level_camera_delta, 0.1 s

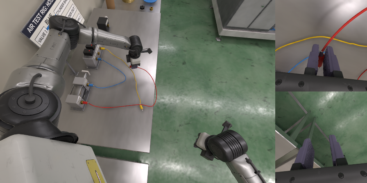R 272 591 33, 3 100 4, 84 0 -54, 34. L -23 683 523, -5 100 -1, 22 0 -98, 14. Base. Head 58 64. Camera 769, 0 90 44, 100 0 0

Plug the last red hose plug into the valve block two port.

R500500500 L497497523500503500486 B500500500 E500500
